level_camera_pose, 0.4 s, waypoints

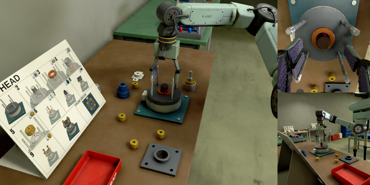R 98 504 874, 0 100 0, 95 0 -31, 73. Base. Camera 643, 0 55 84, 100 1 0
R524626468500600500595500469073 B500500500

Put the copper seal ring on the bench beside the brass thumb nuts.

R524627469500600500595500469073
